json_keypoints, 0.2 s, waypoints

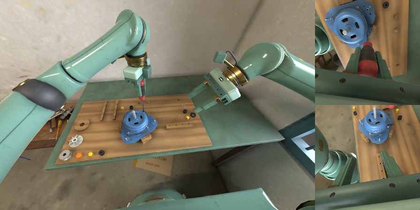R 401 -167 247, -1 71 -71, 100 1 -1, 58. L 503 22 231, 0 1 -100, 90 -44 0, 29. Base. Camera 162 -9 524, 65 -7 -75, -11 -99 0
{"right": {"points": [402.7, -252.4, 331.6, 362.3, -167.7, 247.2, 440.5, -167.0, 246.8]}, "left": {"points": [502.7, 21.3, 351.5, 525.1, 11.5, 231.5, 481.1, 33.0, 231.5]}, "base": [0.0, 0.0, 0.000]}

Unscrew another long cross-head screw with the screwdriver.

{"right": {"points": [402.5, -252.3, 331.7, 362.2, -167.7, 247.2, 440.4, -167.0, 246.8]}, "left": {"points": [502.3, 21.3, 344.0, 511.7, 17.8, 224.0, 493.5, 26.6, 224.0]}, "base": [-0.1, 0.0, 0.000]}
